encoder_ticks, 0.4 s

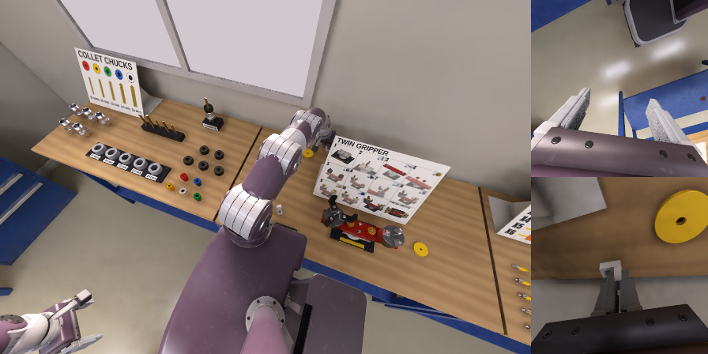R joints 101 77 14 42 -30 28 17, -110 -782 55, -30 -31 -90, 95 -12 -27, 10. L joints 1 18 36 103 0 23 56, 397 195 182, 0 0 -100, -84 54 0, 89. Torso joints 851. Base. Head -69 61. Camera -37 -64 859, 17 -46 -87, -93 -36 0
3200,2929,2211,2522,1709,2365,2245,10,2063,2251,2461,3215,2049,2312,2687,89,851,0,0,2048,1261,2738

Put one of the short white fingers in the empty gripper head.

3127,2823,2306,2588,1627,2357,2411,0,2063,2251,2461,3215,2049,2312,2686,89,851,0,0,2048,1262,2738
